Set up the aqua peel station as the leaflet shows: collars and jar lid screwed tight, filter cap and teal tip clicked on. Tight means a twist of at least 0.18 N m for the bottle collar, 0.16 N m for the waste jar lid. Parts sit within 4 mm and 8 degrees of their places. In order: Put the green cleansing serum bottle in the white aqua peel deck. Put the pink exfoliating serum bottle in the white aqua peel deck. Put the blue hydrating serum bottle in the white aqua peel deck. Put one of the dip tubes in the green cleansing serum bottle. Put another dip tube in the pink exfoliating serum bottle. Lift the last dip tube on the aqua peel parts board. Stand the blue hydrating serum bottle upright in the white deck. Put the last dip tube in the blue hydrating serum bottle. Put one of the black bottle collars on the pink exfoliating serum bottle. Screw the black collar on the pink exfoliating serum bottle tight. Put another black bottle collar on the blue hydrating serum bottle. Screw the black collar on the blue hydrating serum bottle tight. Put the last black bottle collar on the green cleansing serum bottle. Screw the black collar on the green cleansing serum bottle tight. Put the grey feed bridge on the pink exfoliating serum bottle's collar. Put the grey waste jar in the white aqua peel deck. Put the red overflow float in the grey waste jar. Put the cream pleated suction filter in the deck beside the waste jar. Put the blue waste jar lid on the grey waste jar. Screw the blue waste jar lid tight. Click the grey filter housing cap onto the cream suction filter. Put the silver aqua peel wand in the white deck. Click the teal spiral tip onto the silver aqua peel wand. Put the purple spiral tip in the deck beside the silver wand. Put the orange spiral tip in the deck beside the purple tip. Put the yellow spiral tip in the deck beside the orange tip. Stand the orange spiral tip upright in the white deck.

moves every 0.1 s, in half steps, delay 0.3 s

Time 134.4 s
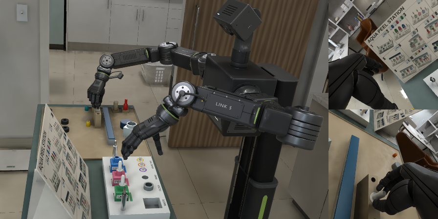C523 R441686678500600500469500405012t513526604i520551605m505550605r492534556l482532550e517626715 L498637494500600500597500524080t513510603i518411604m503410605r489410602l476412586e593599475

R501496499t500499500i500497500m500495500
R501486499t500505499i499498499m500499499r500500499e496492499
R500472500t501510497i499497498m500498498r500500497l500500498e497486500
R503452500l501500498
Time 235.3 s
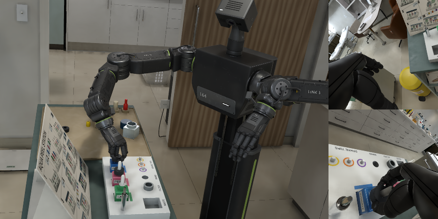C523 R475687569499600502571502430026t513520604i520559605m505559605r492534552l483533547e463624656 L571637512500600500569500572080t513510603i518411604m503410605r489410602l476412586e660599547

R504502504497598497500r500500498l500500498e498488511
R504500504499608499500
R500498503497622500500
R499498501496632502500t503518495r499501499l500501499
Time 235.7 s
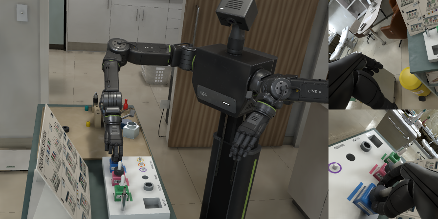C523 R475687570499600502512502401026t513520604i521558605m506558605r492533550l482533545e462615661 L571637512500600500569500572080t513510603i518411604m503410605r489410602l476412586e660598547

R499496501497636503500e521516427
R500498500497636503500e538480396
R500496500500632503500t502515496i498493498m499492497r500501499l500501500e551450382
R500496503502600504500t501506499i499497499m500497499r501500500l500501500e549448401
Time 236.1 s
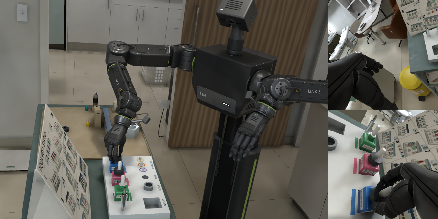C523 R475687570501600501443502418026t512520604i521558605m506558605r492534548l482534543e463620655 L570637512500600500569500572080t513510603i518411604m503410605r489410602l476412586e660598547

R500496503502560504500t500499500i500501500m500501500r500499500l500499500e535464438
Ri501501500m501502500l500499500
R499498504501504501500t501499500i500502500m500502500
R499498504500464500500t501499500i500503500m500502500e491488519
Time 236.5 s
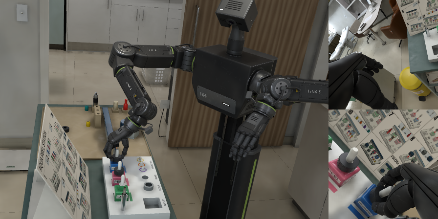C523 R475687569501600500403500474027t512519604i520559605m505559605r492534548l482535543e470612639 L571637512500600500569500572080t513510603i518411604m503410605r489410602l476412586e660598547

R500500503500420500500t501496500i500505500m500505500r500500501l501500501
R502500504500390500500t500492500i500507500m500507500r500500503l501499503e468482571
R500498506500376500500
R500498506500372500500t500497500r500501504l500500505
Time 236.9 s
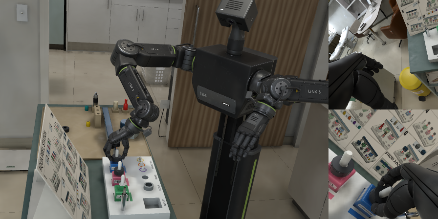C523 R475687569500600500405500469032t512517604i520562605m506561605r492533548l482534543e469610642 L570637512500600500569500572080t513510603i518411604m503410605r489410602l476412586e660598547

R500498506501372499500r500500504l500500503e478500566
R502498504499384499500r500501503l500500502
R500496503499400499500r500500502l500500502e495492520
R497494500496414499500t500502500i499498500m500498500e494514516
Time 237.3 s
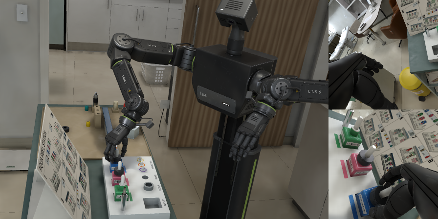C523 R475687569500600501451501413045t512510604i520568605m506568605r492534552l482533548e464608654 L570637512500600500569500572080t513510603i518411604m503410605r489410602l476412586e660598547

R499494499496436499500t500508500i499493500m500493500
R500496500496458499500t500512500i500488500m500488500
R501498501496478499500t500511500i500489500m500489500
R500498503499490499500t500503500i500499500m500498500
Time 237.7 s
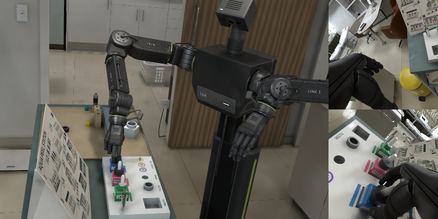C523 R475687570499600502508502400042t513512604i520567605m506567605r492534555l482533550e463609658 L570637512500600500569500572080t513510603i518411604m503410605r489410602l476412586e660598547

Rt501510498i499498499m499498498r500500498l500500498
R500500503500502500500t501517495i499494498m499494497l501500498
R500502503500524500500t501518495i499492498m499492497r500500497l501500498
R502502504500552500500t501518495i499489498m500489497l501500498e503488494
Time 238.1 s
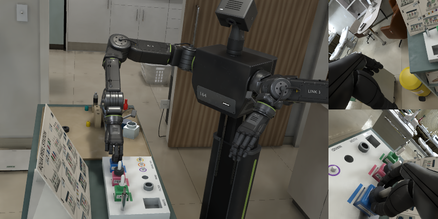C523 R475686569500600500522500403028t513518605i520559605m506559606r492534555l482533550e462612659 L570637512500600500569500572080t513510603i518411604m503410605r489410602l476412586e660598547

R504500504500576500500r500500498e499510501
R501500501500594500500r500500498l500500498
R499500501499606501500r500500498l500500498
R497500500497612503500
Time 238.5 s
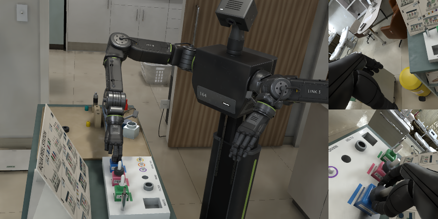C523 R475687570500600501504501400025t512521604i520559605m505559605r492534552l483533547e462610659 L571637512500600500569500572080t513510603i518411604m503410605r489410602l476412586e660598547

R499500501497614503500r500500498l500500498e516518444
R500500503499614501500e526504424
R500500503499602501500e532486421
R499500504500568503500t507518495i498492498r500501499l500501499
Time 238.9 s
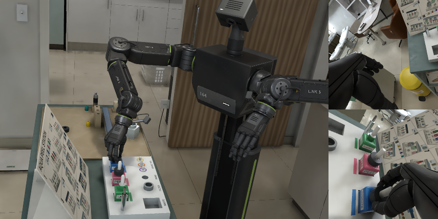C523 R476687569500600501445501417025t512521604i521558605m506559605r492534550l482533545e463616654 L570637512500600500569500572080t513510603i518411604m503410605r489410602l476412586e660598547

hold
Rt511519495
R500498503
R500498503500502500500t512518494i498491497r499501499l500501499
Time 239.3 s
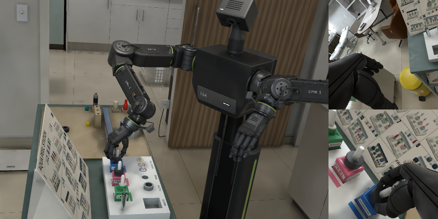C523 R475687569500600500410500456024t507521604i521557605m506558605r492534548l482534544e467614644 L570637512500600500569500572080t513510603i518411604m503410605r489410602l476412586e660598547

hold
hold
R501498501500530500500t513519495i497491497r500501500e520476467
R500498503500554500500e536462443
R501498501500550500500
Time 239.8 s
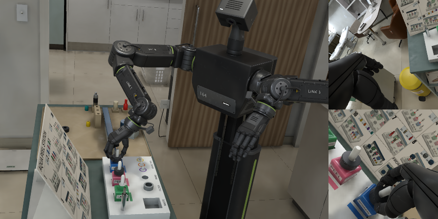C523 R475687570500600500409500458024t508521603i521557605m506558605r491535547l482535543e467614644 L570637512500600500569500572080t513510603i518411604m503410605r489410602l476412586e660598547

R500498500500530500500
Rt515519494
R500498503
hold
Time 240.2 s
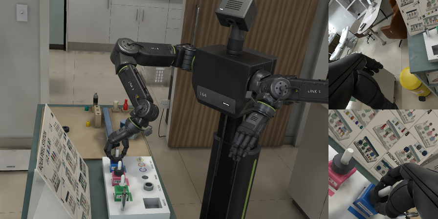C523 R475687570500600500402500480024t507522604i520558605m506558605r491536547l482535543e472609637 L570637512500600500569500572080t513510603i518411604m503410605r489410602l476412586e660598547

R501498501500508500500e508494488
R501498501500534500500t517520494i497489497m499490496e525482466
R500498500500558500500e546470444
R500496500499552501500
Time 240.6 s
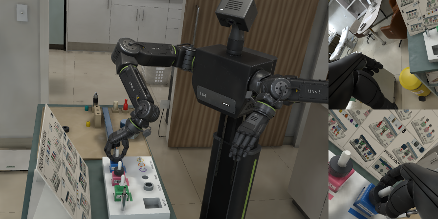C523 R475687570500600500402500482023t506522603i520558605m506558605r491536547l482535542e472609637 L570637512500600500569500572080t513510603i518411604m503410605r489410602l476412586e660598547

R500496500499532501500
hold
hold
hold
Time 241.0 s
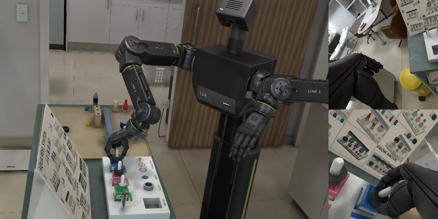C523 R475687569500600500400500507023t504522603i520557605m506558605r491536547l482535542e477605630 L571637512500600500569500572080t513510603i518411604m503410605r489410602l476412586e660598547

Rt514516496i498492498m499492497e509494490
R501496501t505505499i499497499m500497499
Rt500499500i500501500m500501500
R501492501t501499500m500501500e507490495
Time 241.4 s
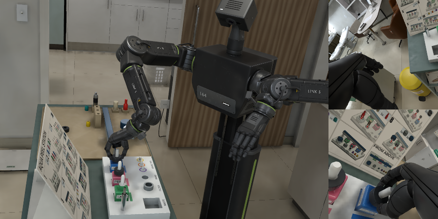C523 R475687569500600499400500510023t503522603i520557605m505558605r491536547l482535542e478605630 L570637512500600500569500572080t513510603i518411604m503410605r489410602l476412586e660598547

R502478504501502499500t502498500i500502500m500502500e511478494
R503460506t502500500i499500500m500501500e515458498
R503440506t501497500i500503500m500503500e514448505
R502430507500498500500t505490501i500509500m500509500r500500501l500499503e515440511
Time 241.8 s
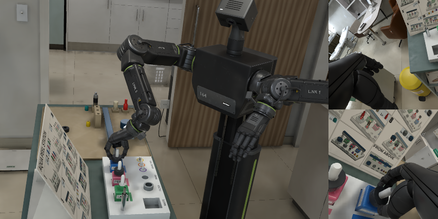C523 R475686569500600499401500511027t502520603i521559605m505560605r491536547l482535542e479602629 L570637512500600500569500572080t513510603i518411604m503410605r489410602l476412586e660598547

R493440523500492500500t507485501i500515500m500514500r500498505e507438525
R479458546500484500500t507488501r500499504l501499505e489446547
R461480578500474500500i500506500l500499502e467458578
R445498604500466500500t503497500r500499503l500500501e444480609
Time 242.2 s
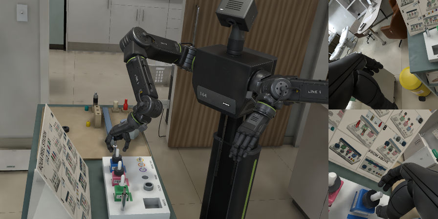C523 R476676570500600500401500510040t506513604i520566605m506566605r491536548l482534544e481592631 L571637512500600500569500572080t513510603i518411604m503410605r489410602l476412586e660598547

R437510616501462499500l500500501e435500628
R434518616501460499500t501500500r500499503e429528649
R434520613501460499500l500500501e432556663
R434520611500458500500l500500501e443578681
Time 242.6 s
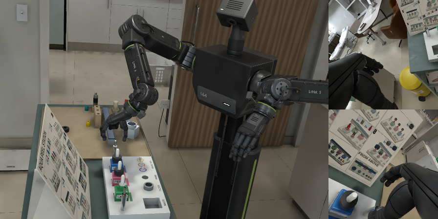C523 R468673583500600500400500494058t512504604i520575605m506575605r492534553l481533547e473586649 L571637512500600500569500572080t513510603i518411604m503410605r489410602l476412586e660598547

R429522611500458500500l500500501e463592691
R420526611499458501500e489600690
R417528609499460501500l501500501e512600676
R416528604500460503500e530592654
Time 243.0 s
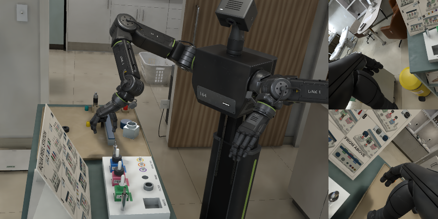C523 R457676603501600500405501468058t512504604i520575605m506575605r492533555l481533548e463598680 L570637512500600500569500572080t513510603i518411604m503410605r489410602l476412586e660598547

R418528601501460501500e541578633
R418528601501458501500e546558610
R417530597499458501500e542542582
R414530595499458501500e535526556
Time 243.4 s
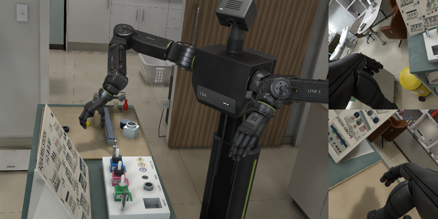C523 R442681621501600500416501446058t512504604i520575605m506575605r492533555l482533549e467614708 L570637512500600500569500572080t513510603i518411604m503410605r489410602l476412586e660598547

R411532589499458501500
R410532586500458503500
R416532575500462503500
R426532563500468503500
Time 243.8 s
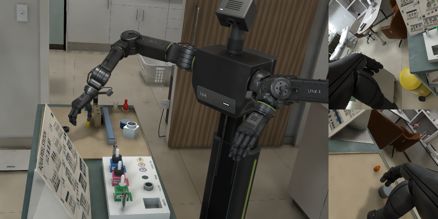C523 R427687638501600500433501426058t512504604i520575605m506575605r492533555l482533549e473620720 L570637512500600500569500572080t513510603i518411604m503410605r489410602l476412586e660598547

R449530541500478503500
R474528520500486503500
R490520508
hold
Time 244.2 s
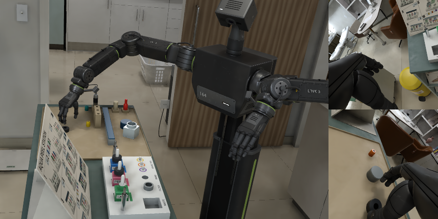C523 R413693650501600500450501413058t512504604i520575605m506575605r492533555l482533549e472621718 L570637512500600500569500572080t513510603i518411604m503410605r489410602l476412586e660598547

hold
hold
hold
hold
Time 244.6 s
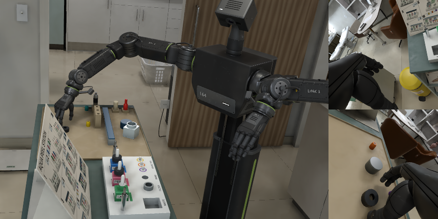C523 R411697652500600501454500411058t512504604i520575605m506575605r492533555l482533549e471621717 L570637512500600500569500572080t513510603i518411604m503410605r489410602l476412586e660598547

R503498500
R504498498
hold
R506498500
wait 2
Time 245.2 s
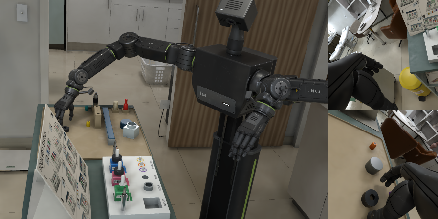C523 R411697652500600501454500411058t512504604i520575605m506575605r492533555l482533549e471621717 L570637512500600500569500572080t513510603i518411604m503410605r489410602l476412586e660598547

hold
R500508500
R500516497
R498528496
R500532494499500499500
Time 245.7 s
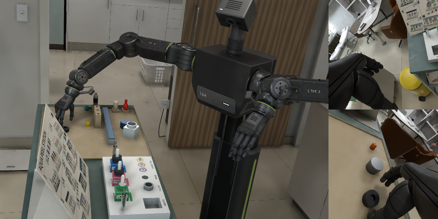C523 R411697652500600501454500411058t512504604i520575605m506575605r492533555l482533549e471621717 L570637512500600500569500572080t513510603i518411604m503410605r489410602l476412586e660598547

R500530497
R500524500t500504500i500496500m500497500
R501514501t500510500i500491500m500492500
R501506501t500513500i500487500m500488500
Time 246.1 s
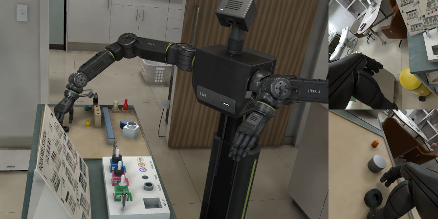C523 R411702651500600500454500411058t512504604i520575605m506575605r492533555l482533549e469622714 L570637512500600500569500572080t513510603i518411604m503410605r489410602l476412586e660598547

Rt500512500i500488500m500488500
R501500501t500510500i500488500m500488500
Rt500508500i500495500m500495500
Rt500499500i499499500m500499500
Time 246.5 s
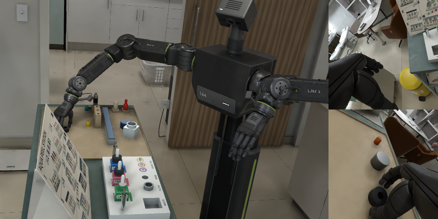C523 R411704651501600500454500411037t512515604i520564605m505565605r492533555l482533549e469623713 L570637512500600500569500572080t513510603i518411604m503410605r489410602l476412586e660598547

Rt501506498i499497499m500497498
R501498501t502514496i499493498m499493497r500500498l500500498
R500488500t502519495i499490498m499491497
R500476500r500500497
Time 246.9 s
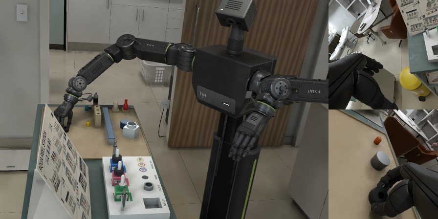C523 R411704651500600500454500411029t512518605i520559606m506560606r492533555l482533549e469623713 L570637512500600500569500572080t513510603i518411604m503410605r489410602l476412586e660598547

R500466500t502519495i499489497m500491497l501500498
R503464503r500500498
R503472500i498490497r500500498l500500498
hold
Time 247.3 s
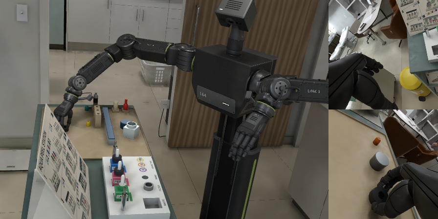C523 R410702651500600500454500411026t513519604i520558606m505558605r492533553l482533547e469622714 L570637512500600500569500572080t513510603i518411604m503410605r489410602l476412586e660598547

Rt501513497i498494498m500494498r500500498l500500498
R501498501r500500498
Rr500501498l500501498
R504498501
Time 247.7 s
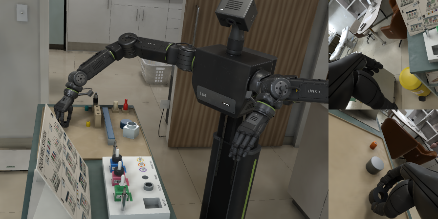C523 R410698651500600500454500411026t513519604i520558605m505558605r492533550l482533545e470622715 L570637512500600500569500572080t513510603i518411604m503410605r489410602l476412586e660598547

R521494495500494500500
R541490488500486500500
R567482477499476501500t500513497r500501499l500501500
R589478465500468500500
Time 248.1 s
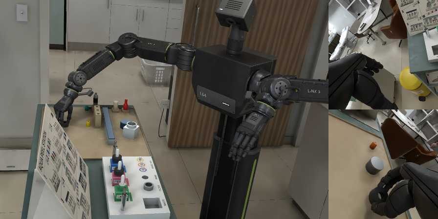C523 R411698651500600500454500411027t513519604i520558605m505558605r492534548l482534543e470622716 L570637512500600500569500572080t513510603i518411604m503410605r489410602l476412586e660598547

R608474450500462500500t500516496i500492498m500493498
R616470441500458500500t501517496i499491498m500492498r500501499
R617470434500456500500t501519495i499490498
R611468428499456499500m500491497
